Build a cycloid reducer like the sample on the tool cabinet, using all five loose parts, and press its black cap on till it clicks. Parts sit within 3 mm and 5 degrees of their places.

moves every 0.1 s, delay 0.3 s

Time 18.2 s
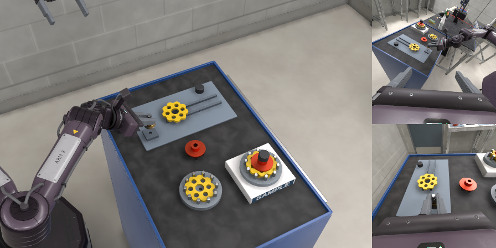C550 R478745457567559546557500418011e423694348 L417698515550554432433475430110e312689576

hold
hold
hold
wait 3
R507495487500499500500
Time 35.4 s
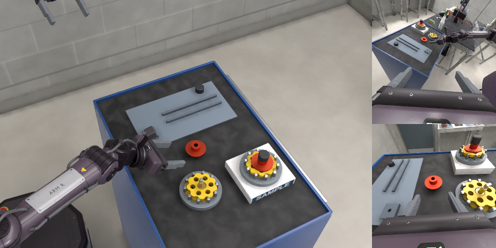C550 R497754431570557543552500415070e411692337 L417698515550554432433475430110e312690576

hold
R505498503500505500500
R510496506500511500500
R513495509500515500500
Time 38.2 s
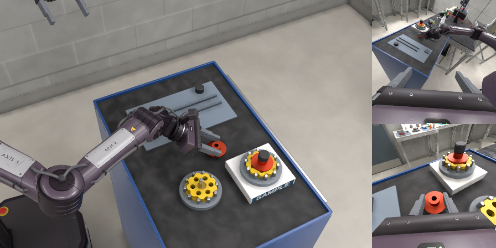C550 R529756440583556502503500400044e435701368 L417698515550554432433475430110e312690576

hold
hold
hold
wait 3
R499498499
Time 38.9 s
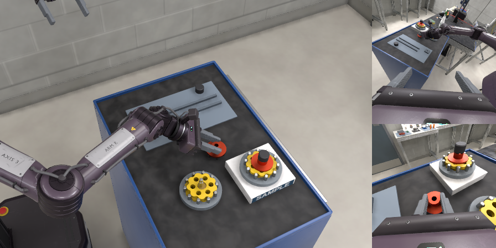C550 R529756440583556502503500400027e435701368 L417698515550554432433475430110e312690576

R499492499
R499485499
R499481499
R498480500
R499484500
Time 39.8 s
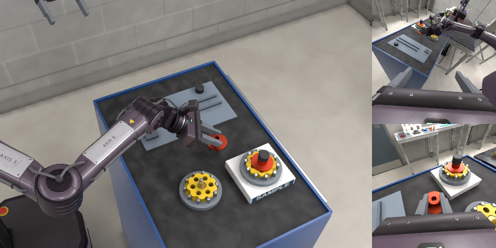C550 R529747440583556502503500400027e435699368 L417698515550554432433475430110e312690576

hold
R490495490500495500500
R480490479500489500500
R472487469501485500500
R468486465501482500500
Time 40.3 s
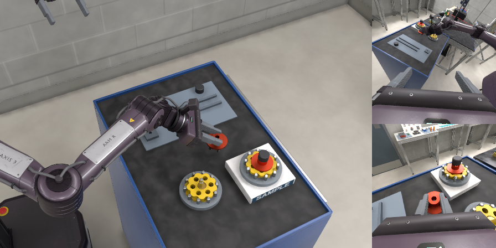C550 R528746440583556503504500400027e435699367 L417698515550554432433474430110e312690576

R466487464500481500500
R467489466500481500500
R472491469500483500500
R478493473500486500500
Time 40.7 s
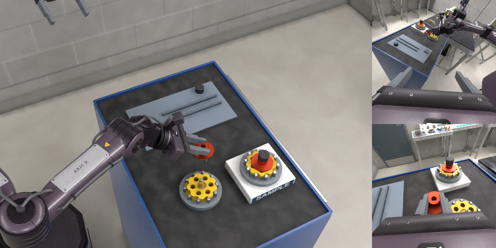C550 R516741426580556523528500404027e423694347 L417698515550554432433475431110e312690576

R486498480500490500500
R494501486500493500500
R499501492
hold
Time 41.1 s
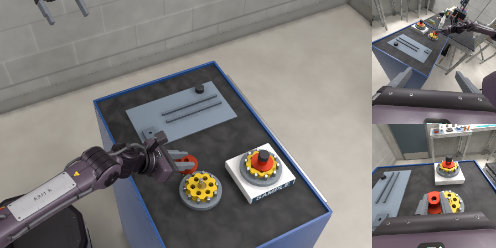C550 R505737413572556541549500413027e404688332 L417698515550554432433475430110e312690576

hold
hold
R498499500
hold
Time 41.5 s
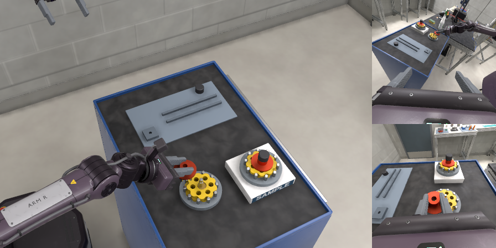C550 R505738411570556544553500415027e400687330 L417698515550554432433475430110e312689576

R505500498
R516500494
R523501492
R523502492
R516504494
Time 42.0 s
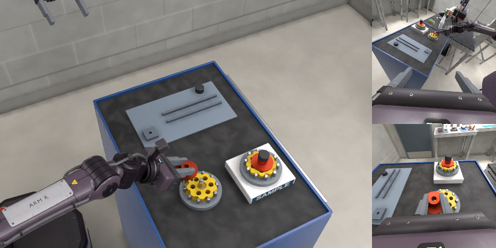C550 R507738410570556544553500415027e401687330 L417698515550554432433475430110e312689576

R506508497
R500510499
R498509500
R499507500
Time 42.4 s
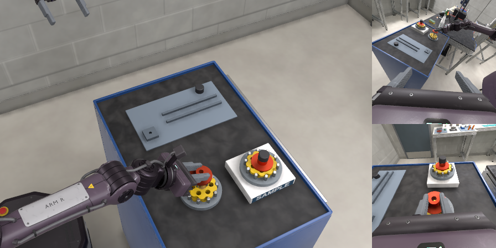C550 R516740407570556544553500415027e406689333 L417698515550554432433475430110e312689576

R499507500
R499508500
R499508499
R499507499500499500500
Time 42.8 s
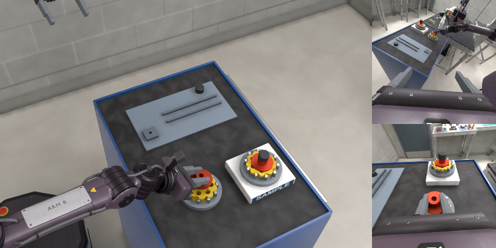C550 R516745407570556544553500415027e406690333 L417698515550554432433475430110e312690576

R499505500
R498504500
hold
hold
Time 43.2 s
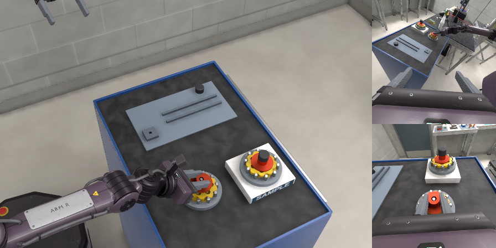C550 R516749407570556545554500416027e407691334 L417698515550554432433475430110e312690576

hold
R499501501
R499504501
R499505500
R499504500500500500519
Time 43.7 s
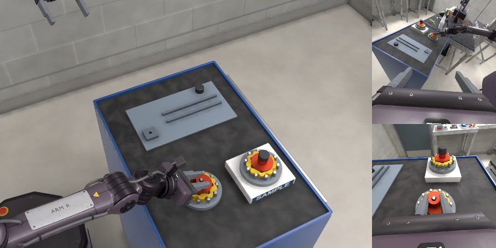C550 R516750407570556545554500416027e407691334 L417698515550554432433475430110e312690576

hold
hold
hold
hold
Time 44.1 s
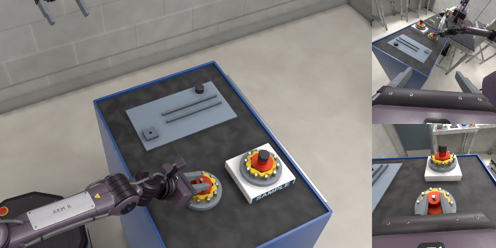C550 R516752407570556545554500416027e408692334 L417698515550554432433475430110e312690576

hold
hold
hold
R490489497
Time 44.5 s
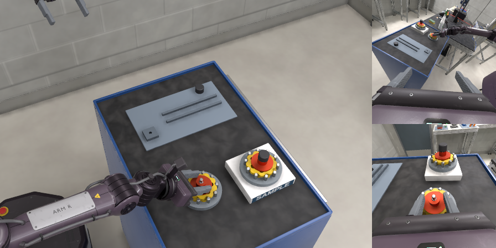C550 R516752407570556545554500416046e408692334 L417698515550554432433475430110e312690576

R483478497500499499500
R485468509500496499500
R491466525500493500510
R497479540500492500500
R500494549500492500500e527504516
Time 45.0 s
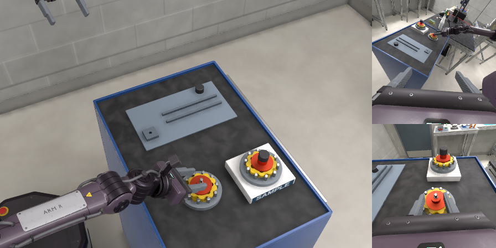C550 R512746407570556545555500416046e404690332 L417698515550554432433475430110e312690576

R501503551500493500500
R500507550500493500500
R498509550501493500500
R499508550501493499500
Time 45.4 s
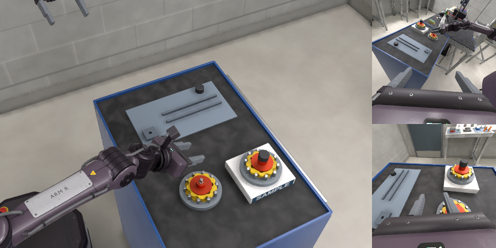C550 R511739425564556553564500423051e410690336 L417699515550554432433475430110e311689576

R499508549500493499500
R500509549500493500500
R500509549500493500500e524506533
R499508550500493500500e523505536
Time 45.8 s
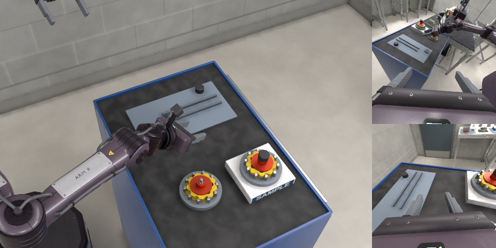C550 R511743448558555560572500431056e422694346 L417698515550554432433475430110e312689576

R500507549501493499500e521507538
R500509548501493499500
R502509548500493500500
R504509546500493500500
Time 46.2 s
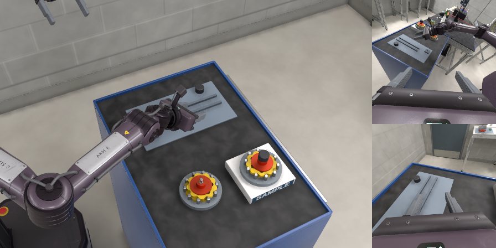C550 R511747471550555566580500439056e432697360 L417698515550554432433475430110e312690576

R504507540500494499500
R504506532500495500500
R503503522501497500500
R502501513501498499500
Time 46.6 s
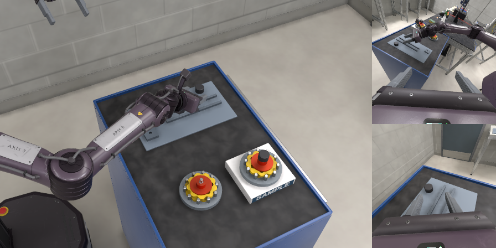C550 R513752492543555572586500448056e439700378 L417698515550554432433475430110e312690576

R500501505
R500499499500500500500
R499499498
hold
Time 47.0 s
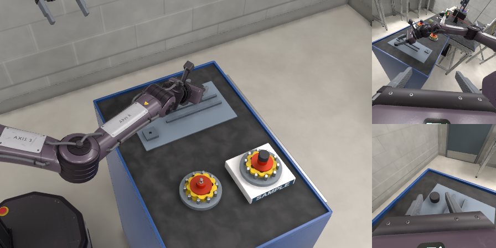C550 R514754502540554574588500453056e441701390 L417698516550554432433475430110e312690576

hold
hold
R499499498
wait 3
R502505504500500500490
R505510509
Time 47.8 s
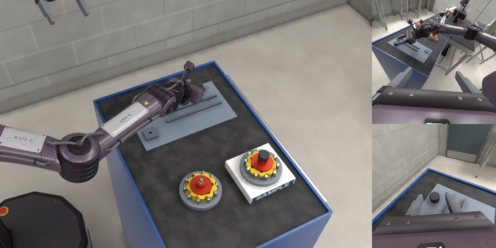C550 R514754501540555574588500453056e441701390 L417698516550554432433475430110e312690576

R505511510
R503509507
R501507503
R500505500
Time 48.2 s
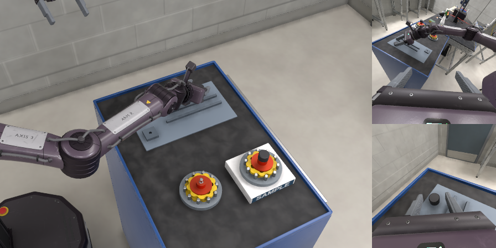C550 R516757504539555574588500453056e441702394 L417698515550554432433475430110e312690576

hold
R499500499
R499499499500500500471
hold
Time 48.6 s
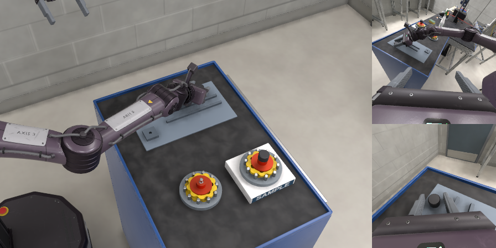C550 R517760506540555574588500453046e441704398 L417698516550554432433475430110e312690576

hold
hold
hold
hold
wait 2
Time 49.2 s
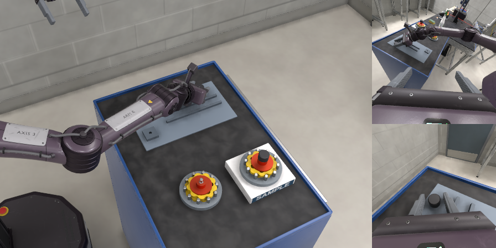C550 R517760506540555574588500453046e441704398 L417698516550554432433474430110e312690576

R499498498
R499492498
R499485499
R499481499
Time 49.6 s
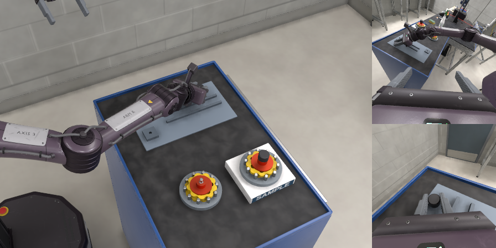C550 R517760506540555574588500453029e441704398 L417698516550554432433475430110e312690576

R499480498
R499484499
R499490499
R499495499
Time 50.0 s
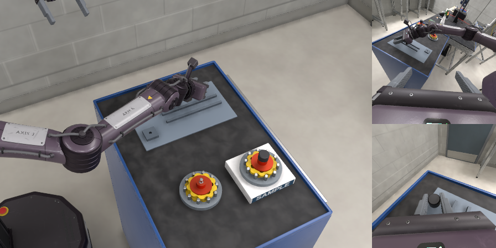C550 R517754506540555574588500453029e441702397 L417698516550554432433475430110e312690576

R499497498
hold
hold
R498495483500504500500
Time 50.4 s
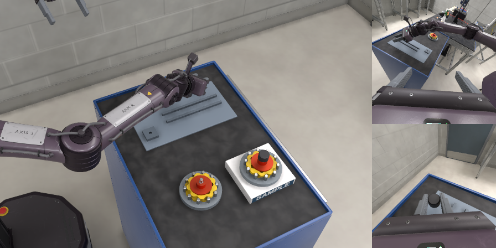C550 R517750506540555574588500453029e442699396 L417698516550554432433474430110e312690576

R497491466500508500500
R496490453501511500500
R496490447501512500500
R496490445500513500500
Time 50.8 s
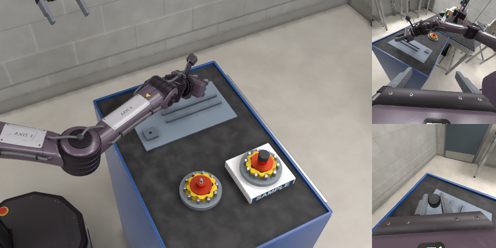C550 R517749501543555572586500449029e442699393 L417698516550554432433474430110e312690576

R495492444500513500500
R495494444500513500500
R496495445500513500500
R496496444500513500500
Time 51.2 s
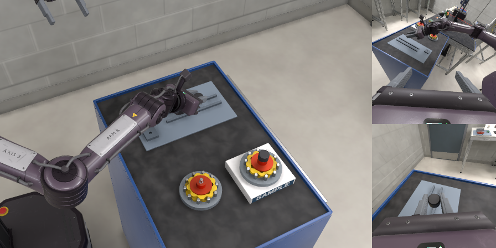C550 R515744478556554563574500433029e437698372 L417698515550554432433475430110e312690576

R495497444500513500500e479490468
R495497444500513500500e478490471
R495497444500513500500
R495500444499513501500
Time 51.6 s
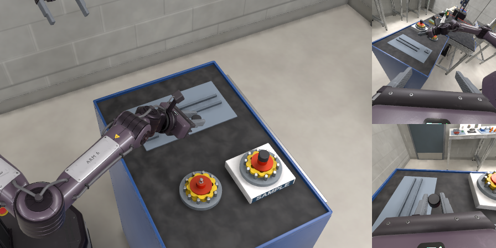C550 R514743453568554550559500420029e428697355 L417698515550554432433474430110e312690576

R495500445500513501500
R495500451500512500500
R496501459500510500500
R497501471500507500500
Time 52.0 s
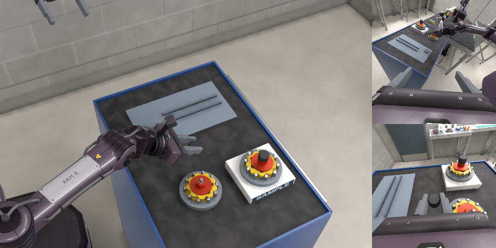C550 R512742428576555535542500409029e417693342 L417698515550554432433475430110e312690576

R498501482499504500500
R498501491
R498500497500501500500
R499499500
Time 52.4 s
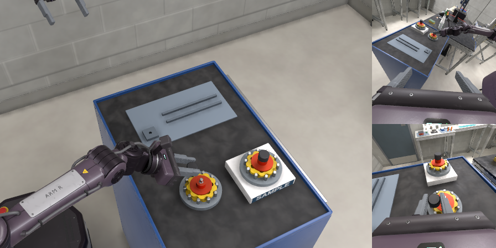C550 R511743412580555525530500404029e408690335 L417698515550554432433475430110e312689576

hold
hold
hold
hold
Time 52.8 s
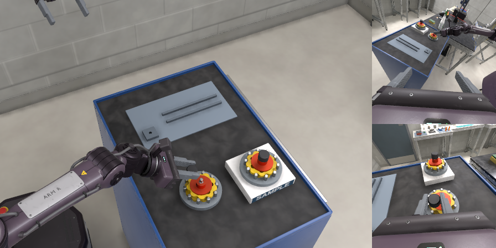C550 R511743410580555524528500404029e407690334 L417698515550554432433475430110e312689576

R498499501
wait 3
R507499495
R514500491
R513501491
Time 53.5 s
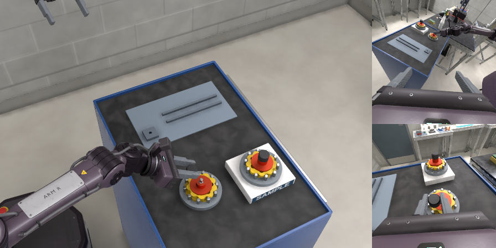C550 R510743411580555524528500404029e408690334 L417698515550554432433475430110e312689576

R509502492
R505503495500500499500
R501505498
R499505499
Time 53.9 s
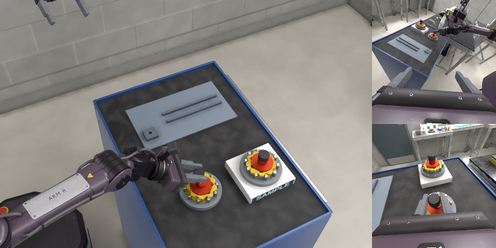C550 R516744407580555524528500404029e409691335 L417698515550554432433475430110e312689576

R499505500
R499503500
hold
hold
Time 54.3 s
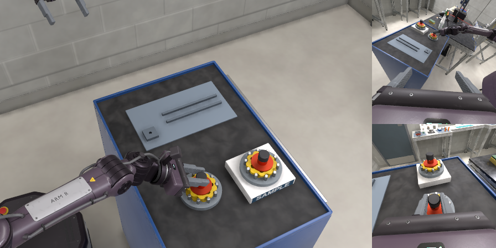C550 R517746407580554524528500404029e409691335 L417698515550554432433475430110e312689576

R499501500
R499503500
R499505500
R498506500
R498508500
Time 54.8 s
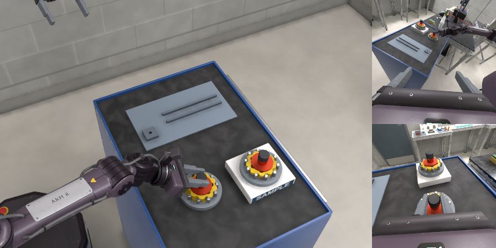C550 R517747407580554524528500404029e409691335 L417698515550554432433475430110e312689576

R498509500
R499509500
hold
hold
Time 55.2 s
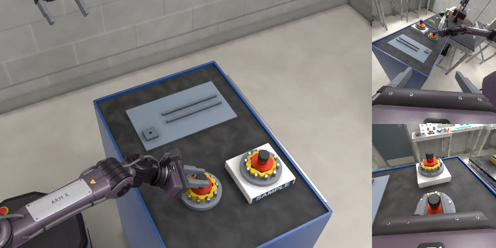C550 R517747407581553524528500404029e409692335 L417698515550554432433475430110e312689576

hold
R498505499
R498501499
R499498499
R499495500
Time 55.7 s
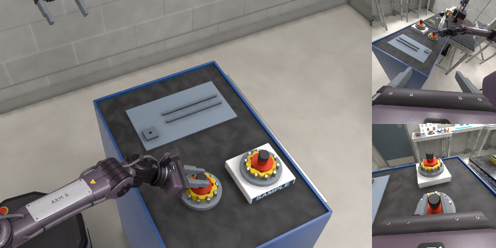C550 R517747407581553524528500404029e409692335 L416698515550554432433475430110e312689576

hold
R498495500
hold
hold
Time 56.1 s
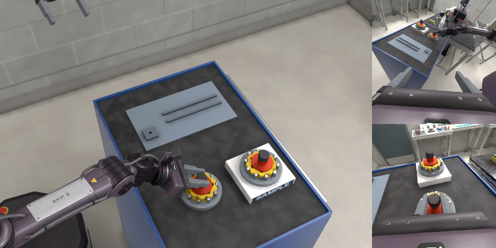C550 R517747407580555524528500404029e409692335 L417698515550554432433475430110e311689576

hold
R499501500
R499503500500500500526
hold
hold
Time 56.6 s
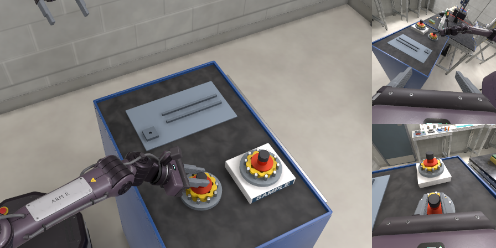C550 R517746407580555524528500404029e409691335 L417698515550554432433475430110e312690576

hold
hold
hold
R497498499
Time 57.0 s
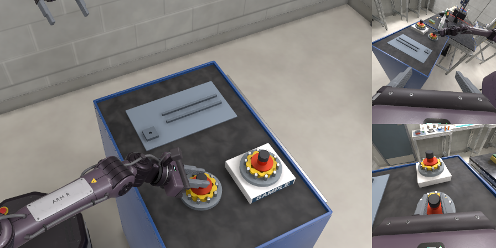C550 R517747407580555524528500404036e409692335 L417698515550554432433475430110e312689576

R490491497
R482482495500500500525
R476473493
R475467493
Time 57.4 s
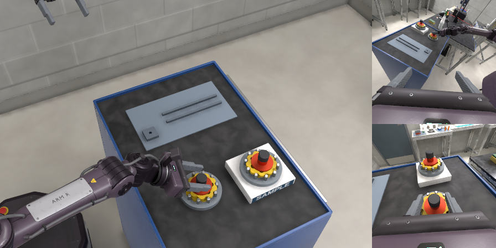C550 R517747407580555524528500404055e409692335 L417698515550554432433475430110e312689576

R479469494
R485474496
R490481497
R493488498
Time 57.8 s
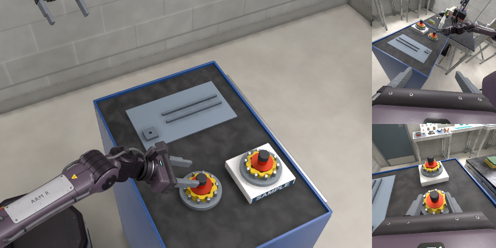C550 R507736404580554524528500404055e401687330 L417698515550554432433475430110e312690576

hold
hold
hold
R499499500
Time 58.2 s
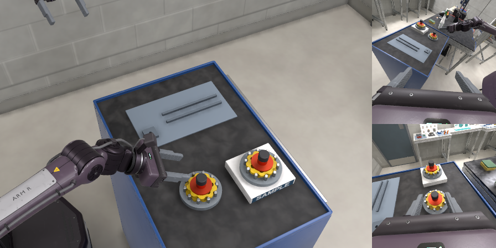C550 R503728402580555524528500404055e397685328 L417698515550554432433475430110e311689576

hold
hold
hold
hold
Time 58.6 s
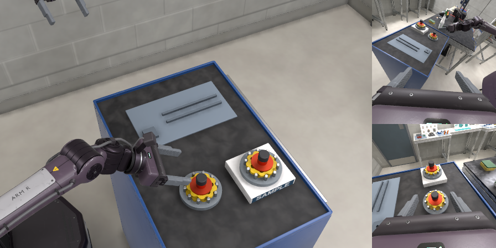C550 R503727402580555524528500404080e396685328 L417698515550554432433475430110e312689576

hold
hold
hold
hold
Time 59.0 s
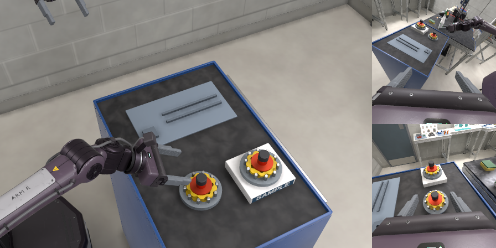C550 R503727402580555524528500404080e396685328 L417698515550554432433475430110e312689576

hold
hold
hold
hold
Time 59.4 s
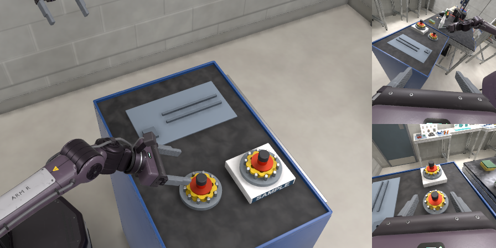C550 R503727402580555524528500404080e396685328 L417698515550554432433475430110e312689576

done
